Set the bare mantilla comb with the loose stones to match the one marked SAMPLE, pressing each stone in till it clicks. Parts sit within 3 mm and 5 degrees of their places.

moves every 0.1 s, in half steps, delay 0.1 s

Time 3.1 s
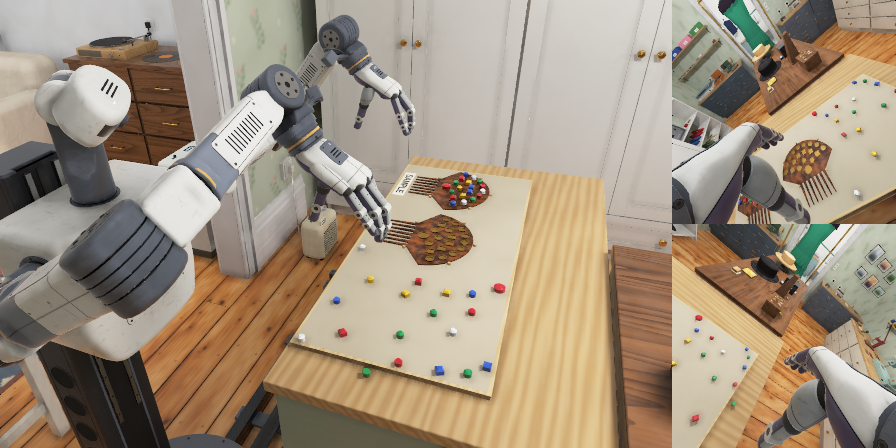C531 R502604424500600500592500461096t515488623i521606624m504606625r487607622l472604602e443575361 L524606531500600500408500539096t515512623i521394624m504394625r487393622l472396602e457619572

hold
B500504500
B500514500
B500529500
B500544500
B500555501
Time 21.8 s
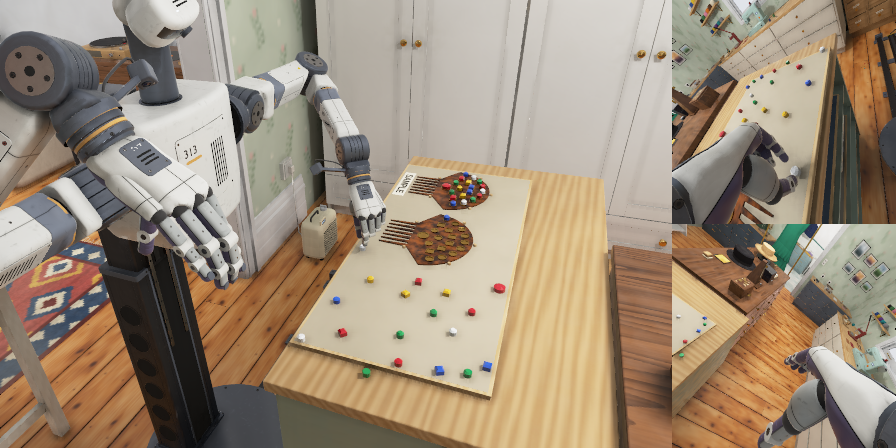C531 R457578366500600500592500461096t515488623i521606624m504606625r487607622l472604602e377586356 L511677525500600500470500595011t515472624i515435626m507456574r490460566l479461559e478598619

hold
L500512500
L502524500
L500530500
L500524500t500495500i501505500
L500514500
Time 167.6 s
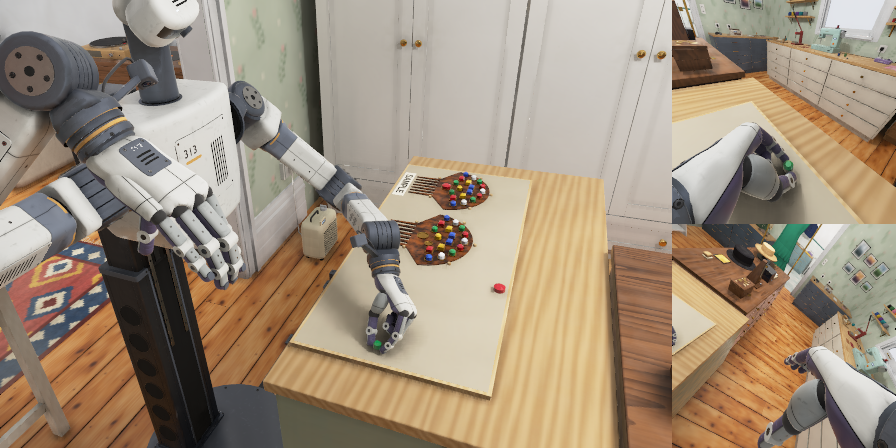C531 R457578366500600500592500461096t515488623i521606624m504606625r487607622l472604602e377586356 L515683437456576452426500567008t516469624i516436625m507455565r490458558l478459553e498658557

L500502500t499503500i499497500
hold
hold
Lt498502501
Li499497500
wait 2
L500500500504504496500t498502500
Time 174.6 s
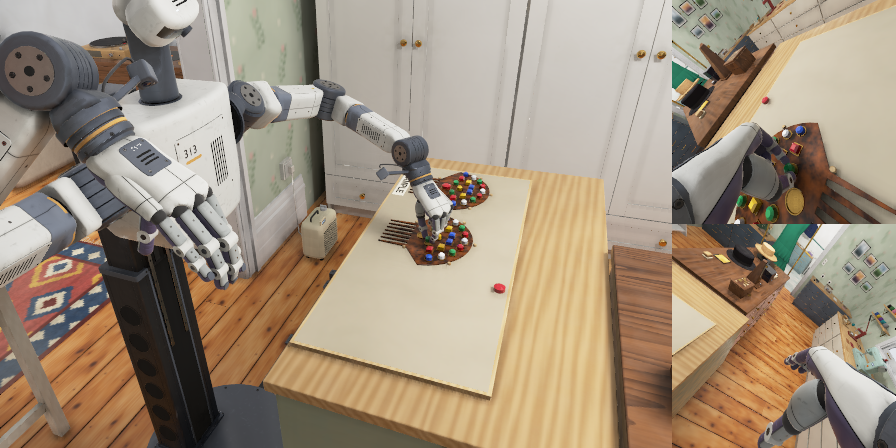C531 R457578366500600500592500461096t515488623i521606624m504606625r487607622l472604602e377586356 L554679527500600500447500585003t515466624i516441625m507455563r490458556l478458551e490614609

L500510500
L500510500
L500512500
L500514500
hold
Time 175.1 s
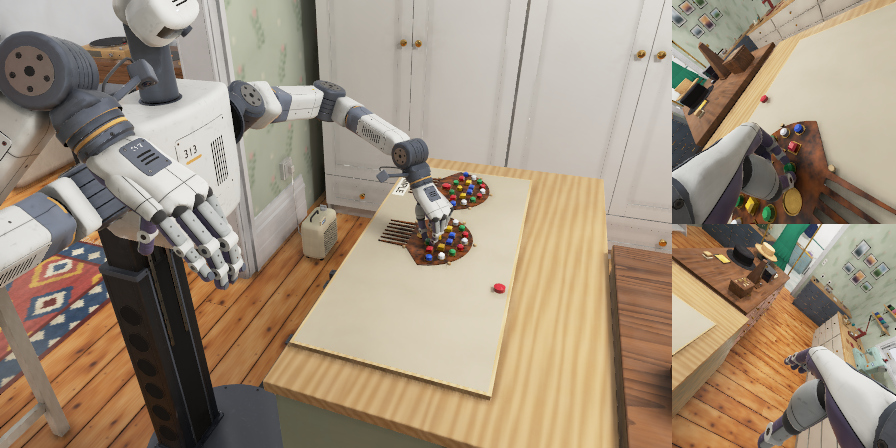C531 R457578366500600500592500462096t515488623i521606624m504606625r487607622l472604602e377586356 L554681527500600500447500585003t515466624i516441625m507455563r490458556l478458551e490615609

L498510500
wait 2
L498504500t501493498i501506498
L498498500t500501500i500501500
L498484500t500502500i500498500
L500470498t500501500i500499500
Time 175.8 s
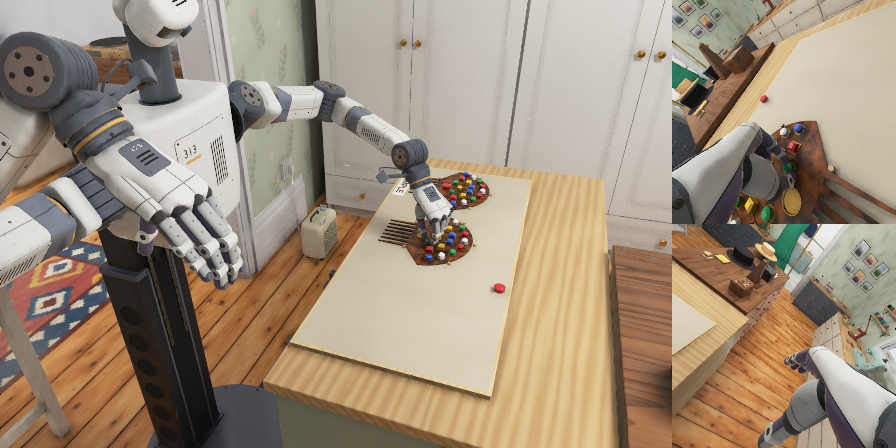C531 R458578366500600500592500461096t515488623i521606624m504606625r487607622l472604602e377586356 L554680527500600500447500585006t515468624i516439625m507455563r490458556l478458551e490615609

L509462486t500502500i500498500
L521466469t500507500i499493500m500501503r500501502l500501502
L536476446t500508500i499492500m500501504r500501504l501502503
L549486430m499501508l501503504e552534444
L559492414i500497500r500501506l501501505e563538425
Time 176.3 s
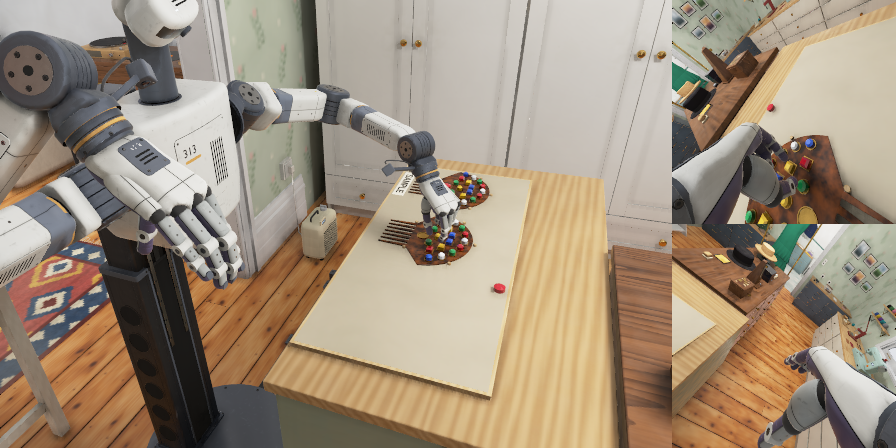C531 R457578366500600500592500461096t515488623i521606624m504606625r487607622l472604602e377586356 L559674518500600500447500585016t515476624i515431625m507456567r490459559l478460554e496618603

L564496407
L564498403m500500502r500500504l500500503
L564500403m500500502r500500502
L564500403m500500502r500500502l500500502
L564500405m500500502
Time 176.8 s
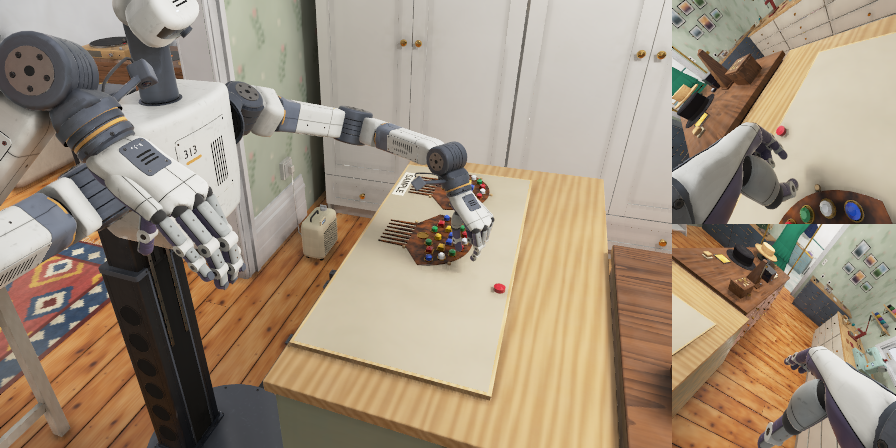C531 R457578366500600500592500461096t515488623i521606624m504606625r487607622l472604602e378586356 L574674496499600500447499585018t515476624i515430625m506457572r490460565l478461559e511626580

L560502411m500500502
L551504424
L538508442
L526512461
L515514481
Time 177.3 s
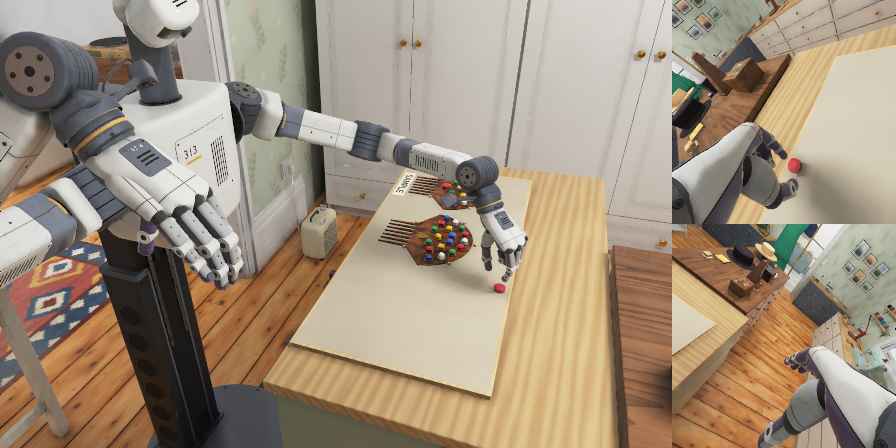C531 R457578366500600500592500461096t515488623i521606624m504606625r487607622l472604602e377586356 L585675479499600501447499585018t515476624i515430625m506457574r490460566l478461560e518628561

L506514494
L500510500
hold
hold
L500500500
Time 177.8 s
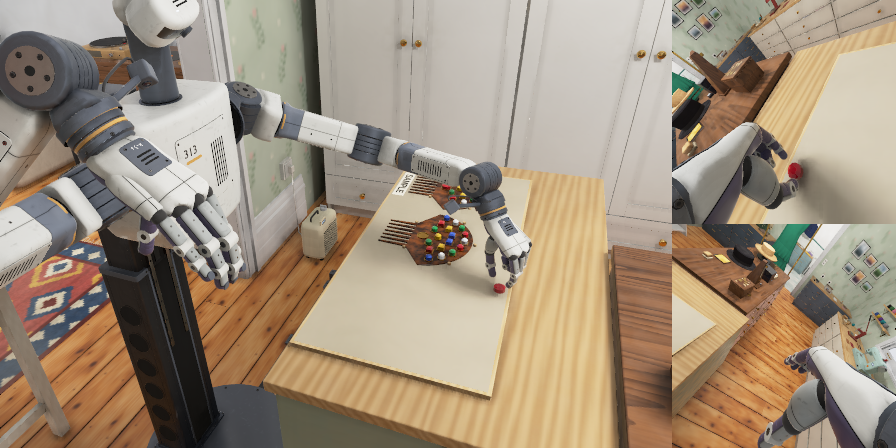C531 R457578366500600500592500461096t515488623i521606624m504606625r487607622l472604602e377586356 L586677479500600501447499585018t515476624i515430625m506457574r490460566l478461560e518628559

hold
L500506500
L502518500
L502526500
L500526500
L500520498t500497500i500503500
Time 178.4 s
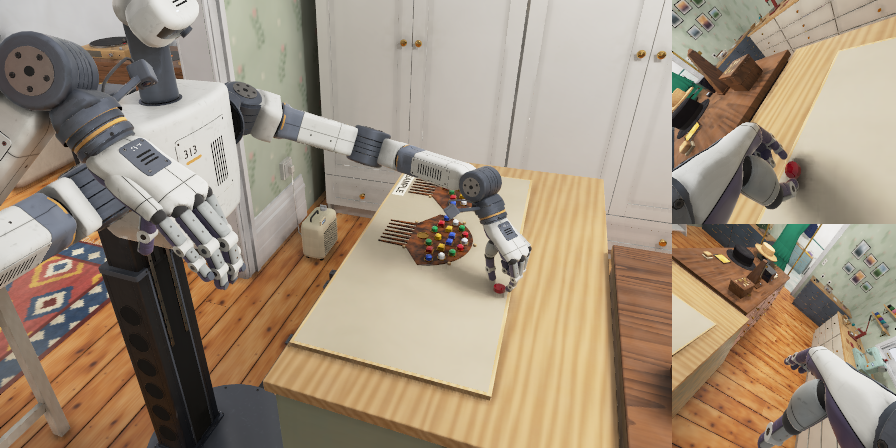C531 R457578366500600500592500461096t515488623i521606624m504606625r487607622l472604602e377586356 L586681479500600500447499585018t515476624i515430625m506457574r490460566l478461560e517630558

hold
L500506500t500497500i500503500
Lt500497500i500504500
hold
Lt500497500i500504500
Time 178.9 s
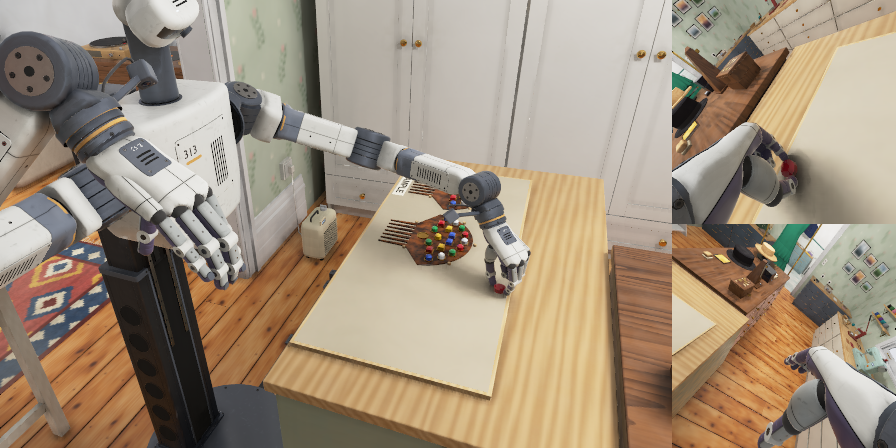C531 R457578366500600500592500461096t515488623i521606624m504606625r487607622l472604602e377586356 L586682479500600500447500585012t515473624i515434625m506457574r490460566l478461560e517631558

Lt500499500i500502500
L500498500t501494499i501507498m500499498r500500498l501500498
L500486500t501488497i502512496m500500497r500500497
L498472502t501487496i502512496m500500497l501500497e504484510
L493462514498498500500t501486496i501512496m500500497r500500497e501480528
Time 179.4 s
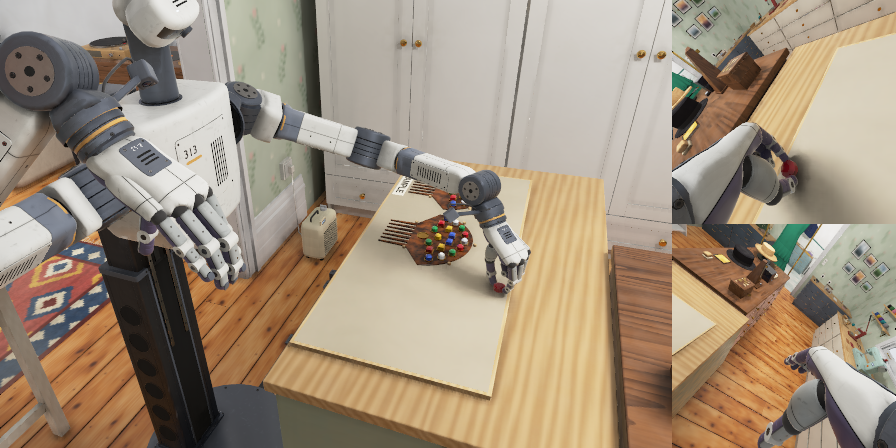C531 R457578366500600500592500461096t515488623i521606624m504606625r487607622l472604602e377586356 L586679479500600500447500585010t515471624i516436625m506457571r490460563l479461557e518630559

L481464531i501512497m500500497r500500497l501500497
L468470553500496500500m500500497r500500497
L457480572m500500497r500500497l500500498
L450488588500496500500i502513496m500500497r500499497l500500498
L444496594
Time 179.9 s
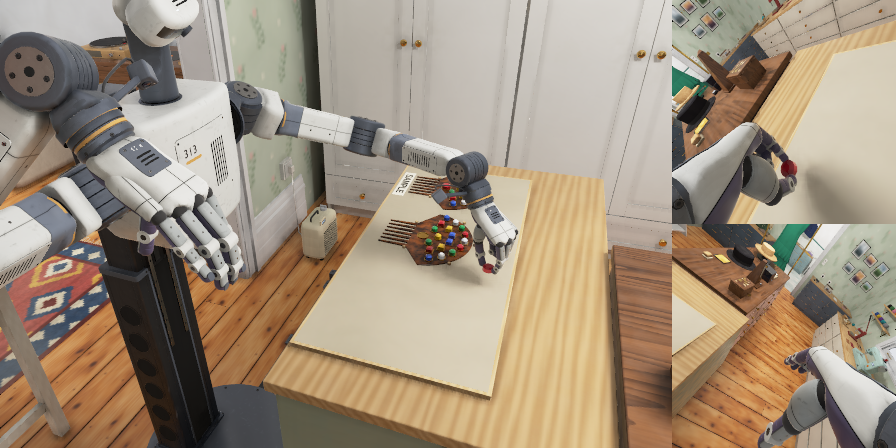C531 R457578366500600500592500461096t515488623i521606624m504606625r487607622l472604602e377586356 L578674492500600500444500583009t515471624i515436625m506456566r490460559l479461554e513627575

L442498598500496502500m500500497r500499498l500499498
L440500599
L442500598500496502500
L442500596m500499499r500499499l500499499
L442500596500496500500
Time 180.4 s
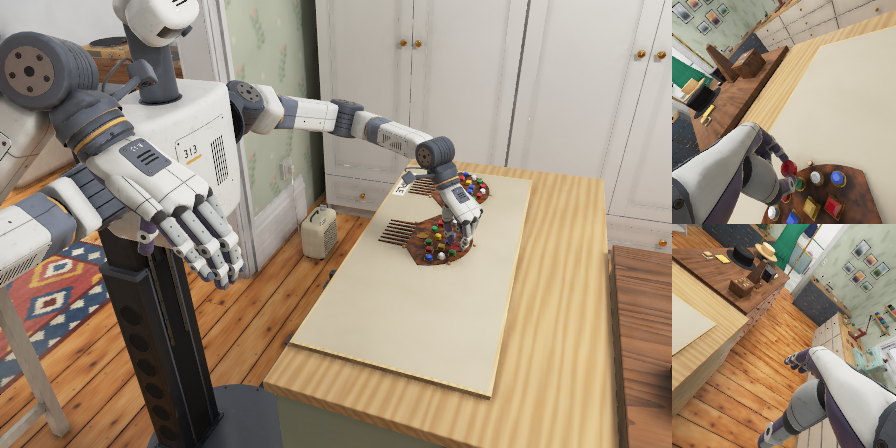C531 R457578366500600500592500461096t515488623i521606624m504606625r487607622l472604602e377586356 L565673515500600500442500581010t515471624i515436625m506456563r490459557l478459552e500621598

L442502596
L448504590500496500500r499499499l500499499
L455508578500496502500
L464518558
L476524541500498502500
